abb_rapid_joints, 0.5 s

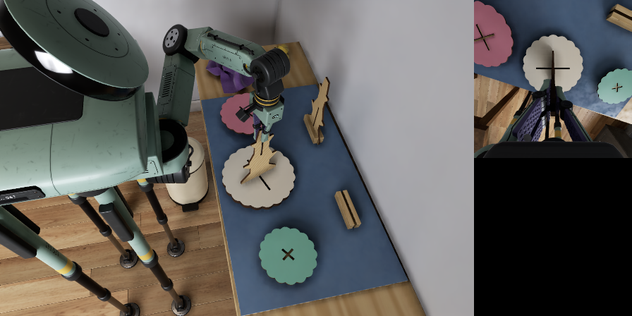R joints -79 107 51 128 -129 -107 -82, 503 41 243, 0 0 -100, 34 -94 0, 5. Torso joints 618. Base. Camera 313 -532 999, 11 55 -82, 98 -19 0
MoveAbsJ [-78.6,107.1,50.9,128.4,-129.2,-106.9,-81.8], vmax, fine, tool0;
g_MoveTo 5.2;
Set_torso [617.6];
Set_base [0.0,0.0,0.0];

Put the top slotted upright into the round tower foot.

MoveAbsJ [-78.7,106.6,51.6,129.2,-128.5,-106.5,-82.0], vmax, fine, tool0;
g_MoveTo 0.0;
